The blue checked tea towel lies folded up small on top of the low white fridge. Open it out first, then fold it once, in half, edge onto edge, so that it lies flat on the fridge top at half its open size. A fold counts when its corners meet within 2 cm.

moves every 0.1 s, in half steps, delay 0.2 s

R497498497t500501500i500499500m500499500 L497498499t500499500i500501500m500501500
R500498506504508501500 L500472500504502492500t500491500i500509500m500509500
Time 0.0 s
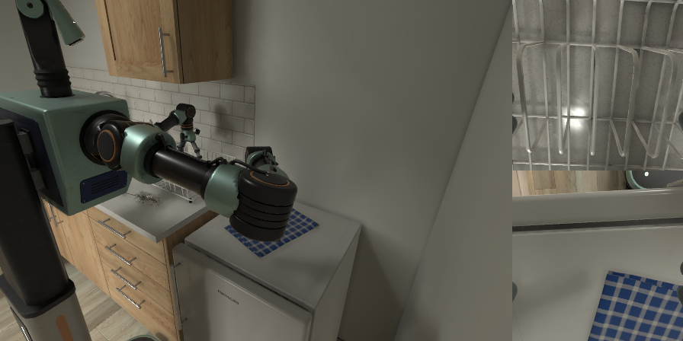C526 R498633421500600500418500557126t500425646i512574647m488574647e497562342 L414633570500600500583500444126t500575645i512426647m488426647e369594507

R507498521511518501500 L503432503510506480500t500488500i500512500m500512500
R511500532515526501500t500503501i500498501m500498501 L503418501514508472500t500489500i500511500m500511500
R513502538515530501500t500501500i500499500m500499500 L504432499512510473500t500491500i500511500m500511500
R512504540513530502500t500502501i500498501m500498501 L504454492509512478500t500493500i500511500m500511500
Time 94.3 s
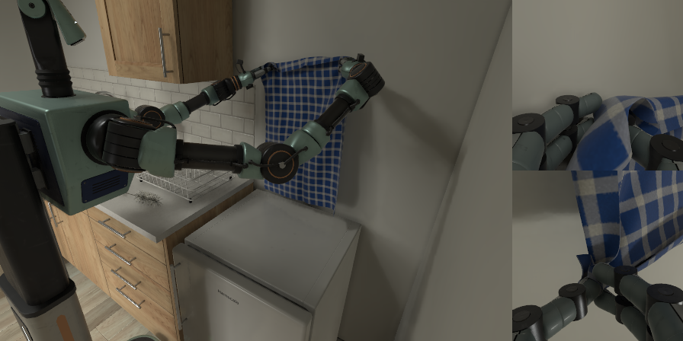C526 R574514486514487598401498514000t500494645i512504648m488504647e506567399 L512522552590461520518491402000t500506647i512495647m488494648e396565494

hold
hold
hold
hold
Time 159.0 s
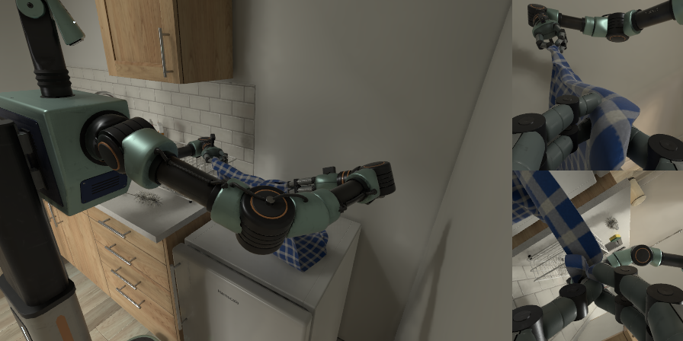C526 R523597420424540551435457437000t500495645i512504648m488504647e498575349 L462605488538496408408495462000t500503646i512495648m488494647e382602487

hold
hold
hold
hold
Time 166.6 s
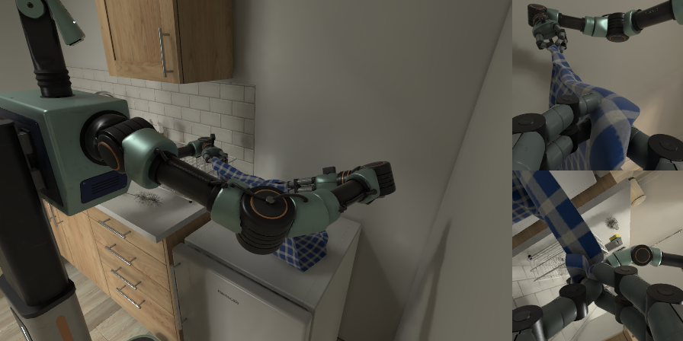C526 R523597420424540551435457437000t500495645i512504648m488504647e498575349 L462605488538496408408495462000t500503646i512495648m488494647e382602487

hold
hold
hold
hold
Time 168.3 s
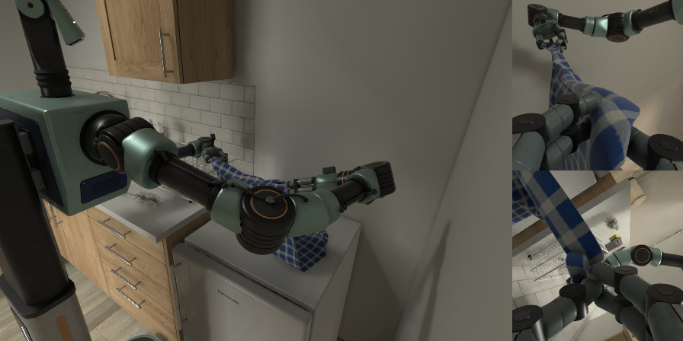C526 R523597420424540551435457437000t500495645i512504648m488504647e498575349 L462605488538496408408495462000t500503646i512495648m488494647e382602487

hold
hold
hold
hold
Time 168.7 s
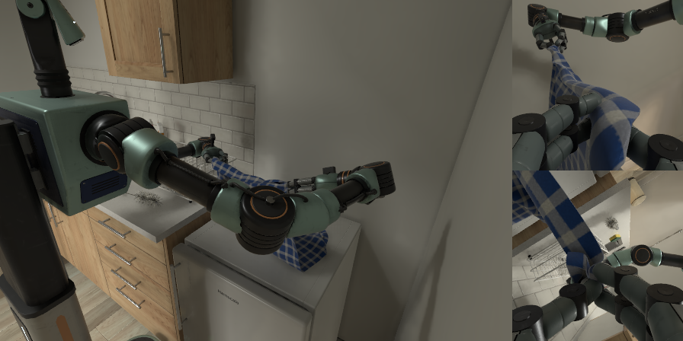C526 R523597420424540551435457437000t500495645i512504648m488504647e498575349 L462605488538496408408495462000t500503646i512495648m488494647e382602487

hold
hold
hold
hold
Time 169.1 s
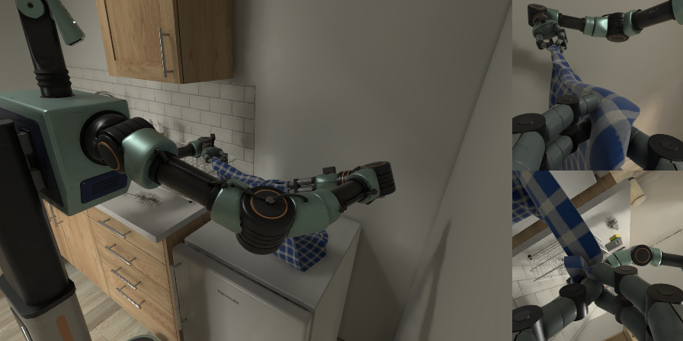C526 R523597420424540551435457437000t500495645i512504648m488504647e498575349 L462605488538496408408495462000t500503646i512495648m488494647e382602487

hold
hold
hold
hold
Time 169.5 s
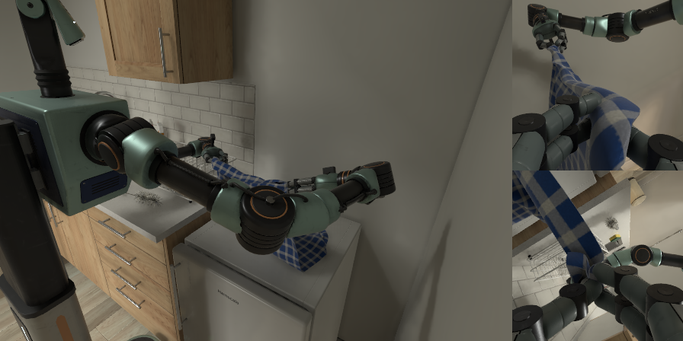C526 R523597420424540551435457437000t500495645i512504648m488504647e498575349 L462605488538496408408495462000t500503646i512495648m488494647e382602487

hold
hold
hold
hold
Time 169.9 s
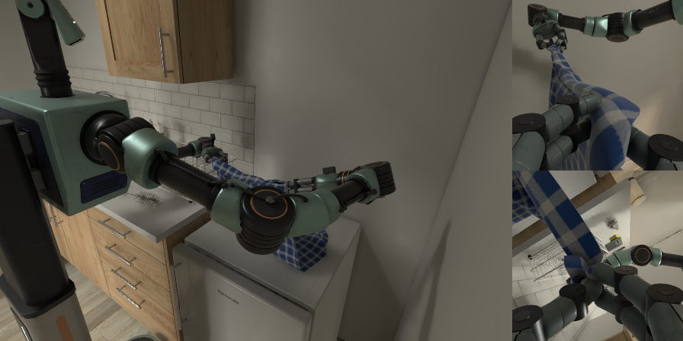C526 R523597420424540551435457437000t500495645i512504648m488504647e498575349 L462605488538496408408495462000t500503646i512495648m488494647e382602487

hold
hold
hold
hold
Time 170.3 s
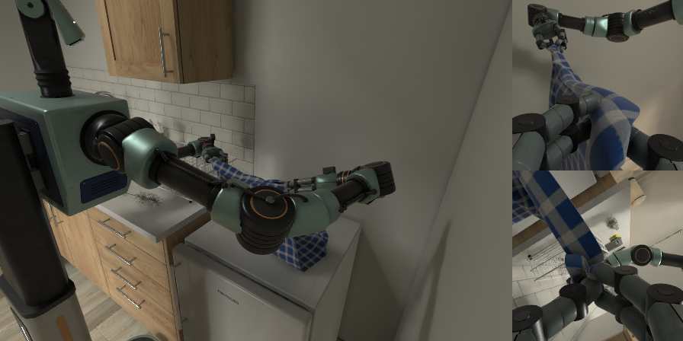C526 R523597420424540551435457437000t500495645i512504648m488504647e498575349 L462605488538496408408495462000t500503646i512495648m488494647e382602487

hold
hold
hold
hold
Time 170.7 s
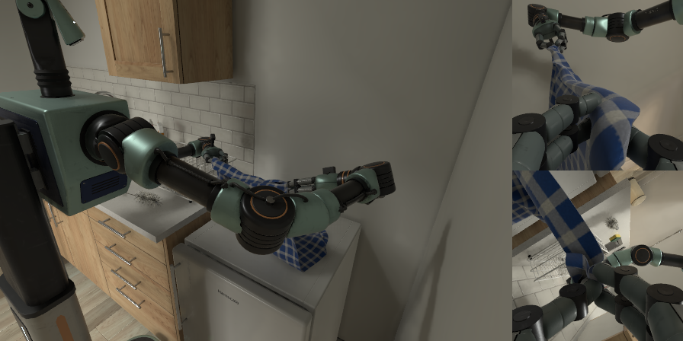C526 R523597420424540551435457437000t500495645i512504648m488504647e498575349 L462605488538496408408495462000t500503646i512495648m488494647e382602487

hold
hold
hold
hold
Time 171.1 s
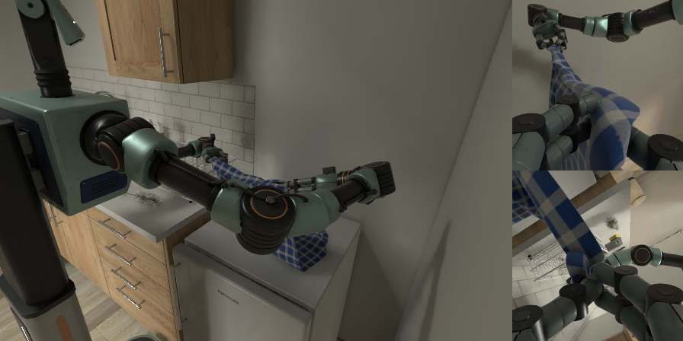C526 R523597420424540551435457437000t500495645i512504648m488504647e498575349 L462605488538496408408495462000t500503646i512495648m488494647e382602487

hold
hold
hold
hold
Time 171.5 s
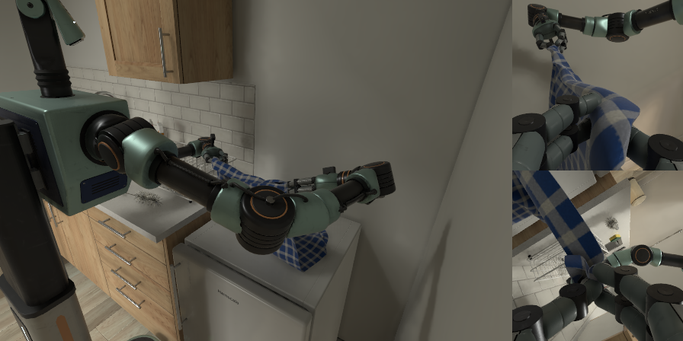C526 R523597420424540551435457437000t500495645i512504648m488504647e498575349 L462605488538496408408495462000t500503646i512495648m488494647e382602487

hold
hold
hold
hold
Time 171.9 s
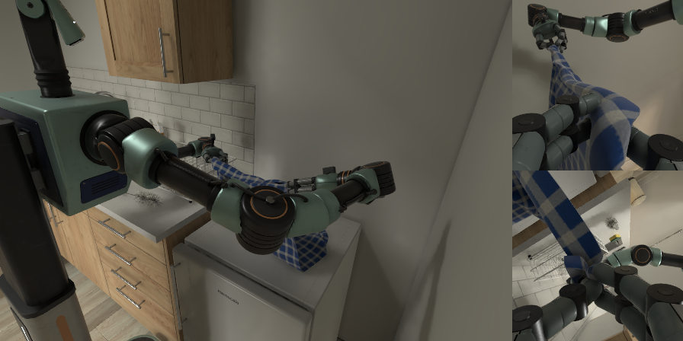C526 R523597420424540551435457437000t500495645i512504648m488504647e498575349 L462605488538496408408495462000t500503646i512495648m488494647e382602487

hold
hold
hold
hold
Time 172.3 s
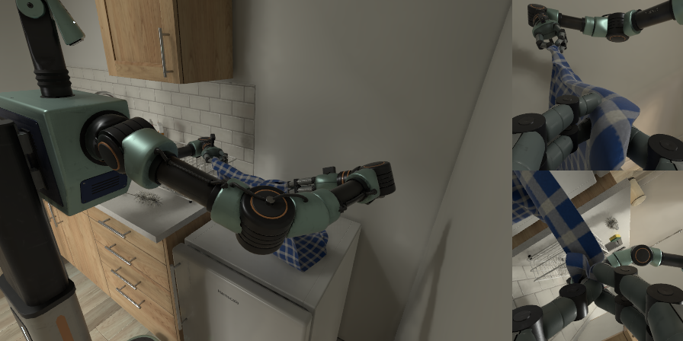C526 R523597420424540551435457437000t500495645i512504648m488504647e498575349 L462605488538496408408495462000t500503646i512495648m488494647e382602487

R504480507506500485500 L504480507500496500500
R516462516511500471500 L516462516502490499500
R519452519513500464500 L522454522504488499500
R519452519513502464500 L523456524504490499500
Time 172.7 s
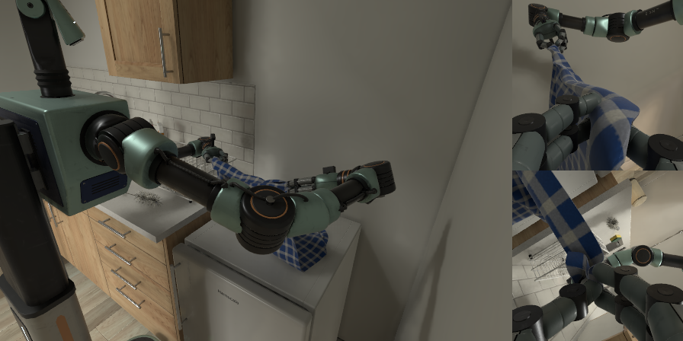C526 R523596420426542552433461437000t500495645i512504648m488504647e498574349 L463604489539496408408495461000t500503646i512495648m488494647e382601488

R522452520510502463500 L523454524504490499500
R522454520511502464500 L523456524502490499500
R520454521509504465500 L523458524502490499500
R520452521509506465500 L525456523502488499500
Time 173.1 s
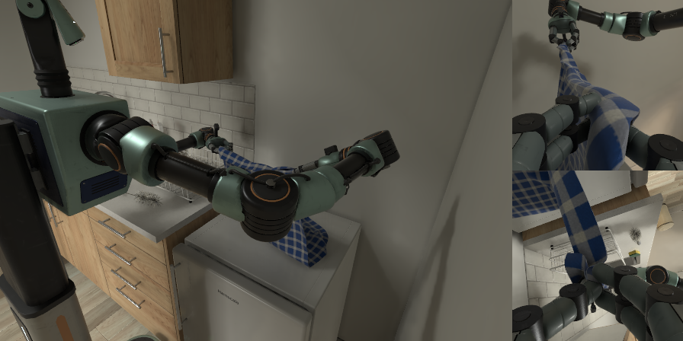C526 R529586425439556556426485435000t500495645i512504648m488504647e500566347 L469595494546498411411497454000t500503646i512495648m488494647e384597491

R520454521510506467500 L522456522502488499500
R520454521508506468500 L523456524501486497500
R520454523506508468500 L526458525501486497500
R521456524506508468500 L527458524501484497500
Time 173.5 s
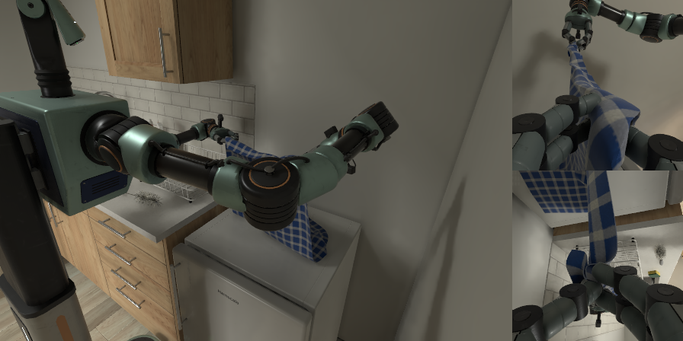C526 R535577430456566562423508437000t500495645i512504648m488504647e500559346 L475586499553499415415498447000t500503646i512495648m488495647e386591494

R521454524508508468500 L527456524501484497500
R520454523508508468500 L527460523499482498500
R520452523509508465500 L527458523499482496500
R521452524509508465500 L527458523497482497500
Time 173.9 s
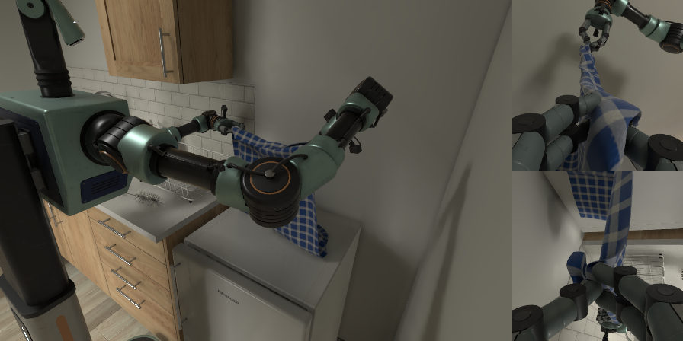C526 R541568435476571566424529442000t500495645i512504648m488505648e501561348 L482578505562499421421500438000t500503646i512495648m488495647e387585496

R521454524510508467500 L527458524497480497500
R522456526512510466500 L528458526498480494500
R522456526511510464500 L526458527497480492500
R520454527511510464500 L524458528497480492500
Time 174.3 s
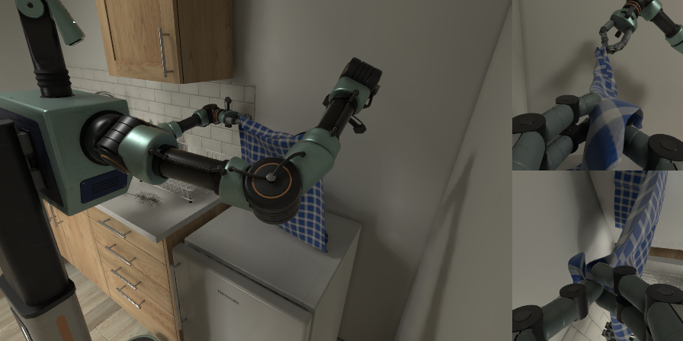C526 R547559441497570571431550448000t500495645i512503648m488505648e502562352 L489569510572496430430500428000t500503646i512495648m488495647e388582497

R520454527514512466500 L522456528496478493500
R521456529514514468500 L521454531497478491500
R520456527515514469500 L521456529496478489500
R519456530517512471500 L521458529496478489500
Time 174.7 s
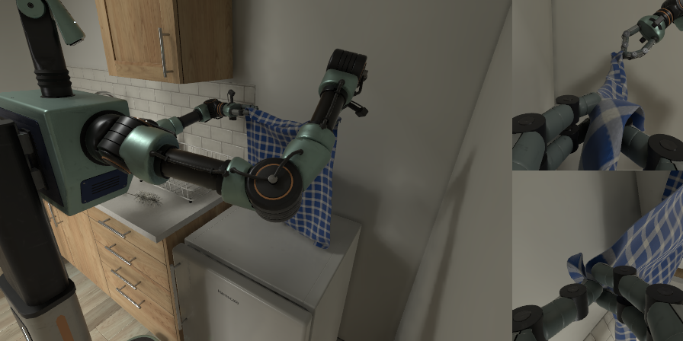C526 R553550447520562576442570458000t500495645i512503648m488505648e503562353 L495561517580491441441501419000t500503646i512495648m488495647e390578498

R521458529517510471500 L519458530496476489500
R521458529517510471500 L519456530495476487500
R519456531519512470500 L519454530495476487500
R521456535521514469500 L519452531495474487500
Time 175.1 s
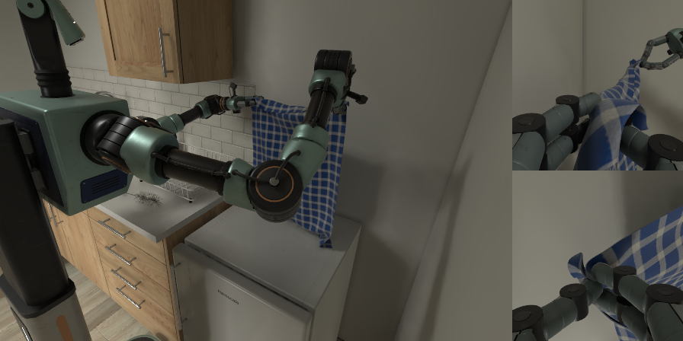C526 R559541453538547580456585471000t500495645i512503648m488505648e503565356 L501552524588483455455503411000t500503646i512495648m488495647e390577498

R519458538520514472500 L517454532495472487500
R519456542520516472500 L516452535495472487500
R521456548521518474500 L514450540495470487500
R521456554521520476500 L512448542494468487500
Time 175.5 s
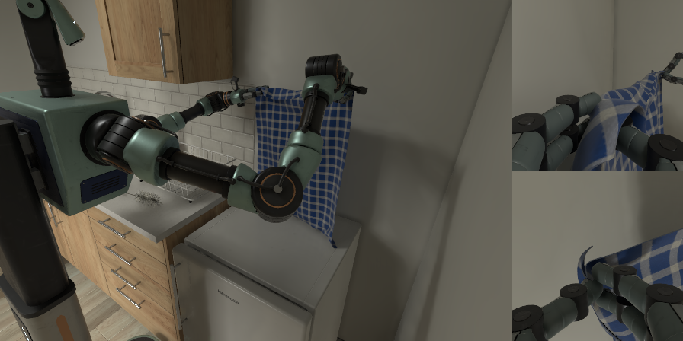C526 R565531461554526580473595487000t500496645i512503648m488505647e505571364 L506542531592474473472503404000t500503646i512495648m488495647e392575496

R520456559522520478500 L509446544494466489500
R518454559520520478500 L505444545492466490500
R519454561516520480500t500522487 L502444544490464491500
R517456562513520483500 L500446542490466491500
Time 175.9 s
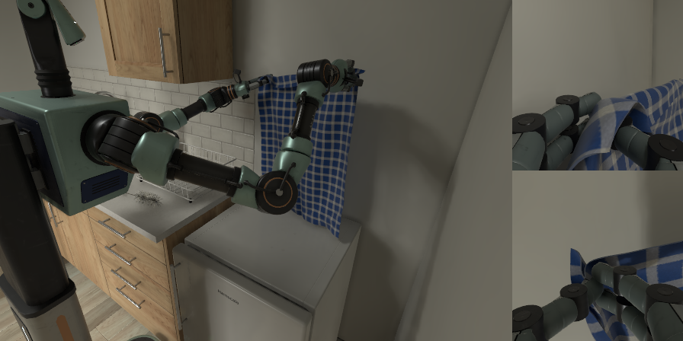C526 R571522472567504575490599504000t500496645i512504648m488505648e504581386 L510532541594465495495501400000t500503646i512495648m488495647e394571495

R509472537509514489500 L496466527494478496500
R500486513
hold
hold
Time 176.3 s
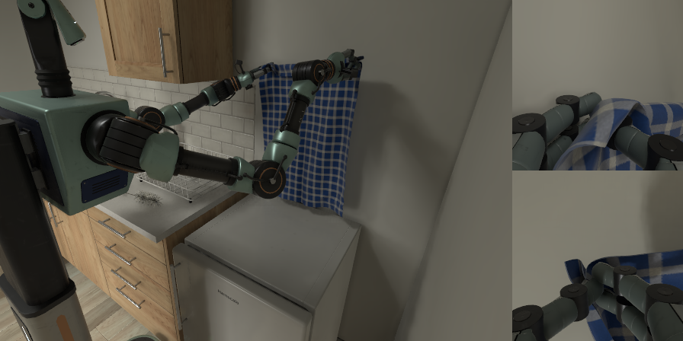C526 R575514484575489566502599513000t500496645i512504648m488505648e499582407 L512522550590460517516495401000t500503646i512495648m488495647e396566494

R496498495500500500500
R496498499
L487498500
L487496498
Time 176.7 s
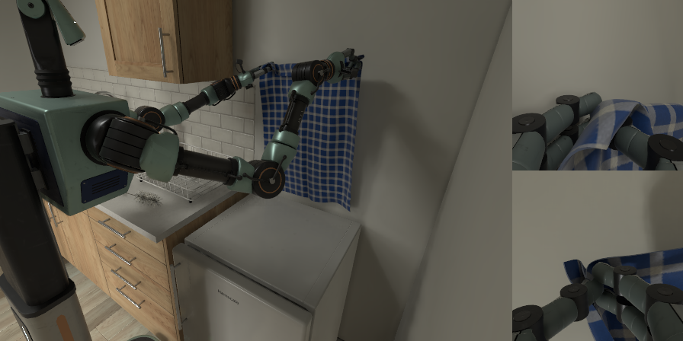C526 R575514483575489565503599514000t500496645i512504648m488505648e499582407 L512522550590461517517495402000t500503646i512495648m488495647e396566494

hold
hold
hold
hold
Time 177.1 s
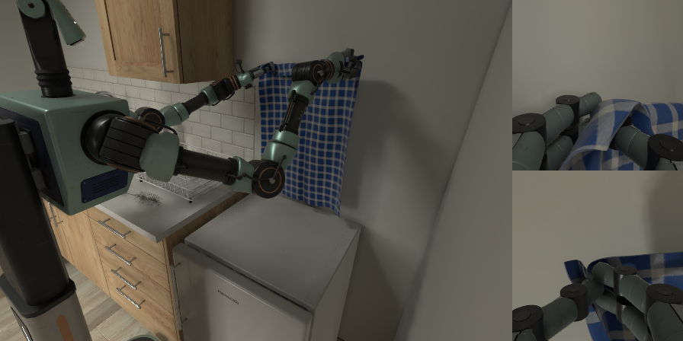C526 R575514484575489565503599514000t500496645i512504648m488505648e499582407 L511522550590461518517494402000t500503646i512495648m488495647e396567494

hold
hold
hold
hold
